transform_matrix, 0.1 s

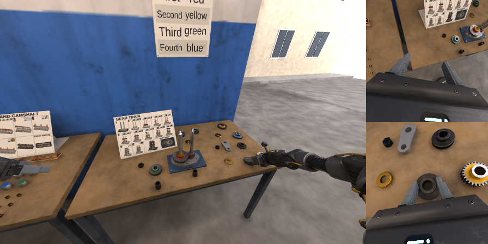R 636 -591 809, 70 12 -71, 17 -99 0, 46. L 509 412 1116, 59 -26 -77, -40 -92 0, 80. Base. Head -11 30. Camera 139 -18 1448, 85 -17 -50, -20 -98 0
right matrix: 0.698 0.170 0.695 0.636 0.118 -0.985 0.123 -0.591 0.706 -0.004 -0.708 0.809; gripper: 0.046
left matrix: 0.703 -0.401 0.587 0.509 -0.307 -0.916 -0.258 0.412 0.641 0.002 -0.767 1.116; gripper: 0.080
base: 0.000 0.000 0.000
head: -0.199 0.522

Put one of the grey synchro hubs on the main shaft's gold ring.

right gripper: 0.022
